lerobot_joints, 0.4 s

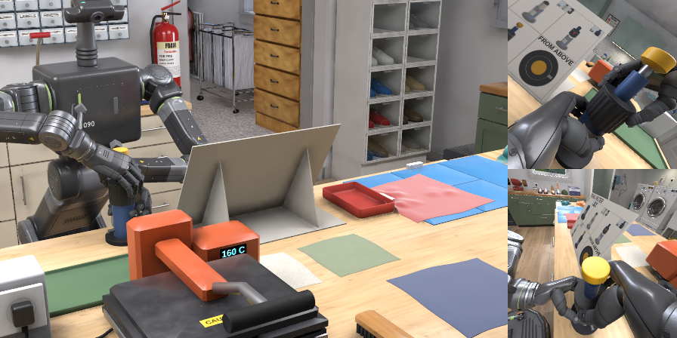R joints 101 52 -95 87 129 -59 -10, 504 -161 986, -35 34 -87, 70 72 0, 59, tips 17 10 125, 21 84 126, 4 84 125, -12 77 121, -28 80 109. L joints 52 6 -78 101 -23 -71 152, 504 -164 911, 51 -81 -29, -85 -53 -1, 46, tips 16 -18 124, 21 -77 125, 5 -80 125, -12 -80 121, -27 -76 109. Torso joints 246. Base. Camera 1957 -902 1539, -74 59 -31, 62 78 0
{"right_j1.pos": 101.4, "right_j2.pos": 51.8, "right_j3.pos": -95.0, "right_j4.pos": 87.3, "right_j5.pos": 129.2, "right_j6.pos": -59.2, "right_j7.pos": -10.2, "right_grip.pos": 61, "right_thumb_x.pos": 16.6, "right_thumb_y.pos": 10.5, "right_thumb_z.pos": 124.7, "right_index_x.pos": 21.2, "right_index_y.pos": 83.9, "right_index_z.pos": 125.5, "right_middle_x.pos": 3.7, "right_middle_y.pos": 84.1, "right_middle_z.pos": 125.5, "right_ring_x.pos": -12.3, "right_ring_y.pos": 77.0, "right_ring_z.pos": 121.1, "right_little_x.pos": -28.0, "right_little_y.pos": 80.0, "right_little_z.pos": 109.1, "left_j1.pos": 52.0, "left_j2.pos": 6.2, "left_j3.pos": -78.3, "left_j4.pos": 101.2, "left_j5.pos": -22.7, "left_j6.pos": -70.5, "left_j7.pos": 151.5, "left_grip.pos": 47, "left_thumb_x.pos": 15.8, "left_thumb_y.pos": -18.0, "left_thumb_z.pos": 124.0, "left_index_x.pos": 20.8, "left_index_y.pos": -77.2, "left_index_z.pos": 125.3, "left_middle_x.pos": 4.8, "left_middle_y.pos": -79.9, "left_middle_z.pos": 125.4, "left_ring_x.pos": -12.0, "left_ring_y.pos": -80.5, "left_ring_z.pos": 121.3, "left_little_x.pos": -26.8, "left_little_y.pos": -76.2, "left_little_z.pos": 109.1, "t1.pos": 245.8, "forward.pos": 0.0, "left.pos": 0.0, "turn_left.pos": 0.0}

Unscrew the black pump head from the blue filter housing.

{"right_j1.pos": 98.1, "right_j2.pos": 27.6, "right_j3.pos": -91.3, "right_j4.pos": 50.7, "right_j5.pos": 137.7, "right_j6.pos": -100.8, "right_j7.pos": -53.9, "right_grip.pos": 45, "right_thumb_x.pos": 15.7, "right_thumb_y.pos": 40.5, "right_thumb_z.pos": 118.6, "right_index_x.pos": 20.4, "right_index_y.pos": 66.9, "right_index_z.pos": 123.5, "right_middle_x.pos": 4.7, "right_middle_y.pos": 73.0, "right_middle_z.pos": 123.5, "right_ring_x.pos": -11.8, "right_ring_y.pos": 75.9, "right_ring_z.pos": 121.0, "right_little_x.pos": -28.0, "right_little_y.pos": 79.9, "right_little_z.pos": 109.1, "left_j1.pos": 51.9, "left_j2.pos": 6.3, "left_j3.pos": -78.4, "left_j4.pos": 101.2, "left_j5.pos": -22.6, "left_j6.pos": -70.3, "left_j7.pos": 151.7, "left_grip.pos": 32, "left_thumb_x.pos": 14.7, "left_thumb_y.pos": -54.9, "left_thumb_z.pos": 112.0, "left_index_x.pos": 20.2, "left_index_y.pos": -57.4, "left_index_z.pos": 121.1, "left_middle_x.pos": 5.0, "left_middle_y.pos": -67.7, "left_middle_z.pos": 123.0, "left_ring_x.pos": -11.5, "left_ring_y.pos": -75.3, "left_ring_z.pos": 121.2, "left_little_x.pos": -26.0, "left_little_y.pos": -73.8, "left_little_z.pos": 109.2, "t1.pos": 244.9, "forward.pos": 0.0, "left.pos": -0.1, "turn_left.pos": 0.0}
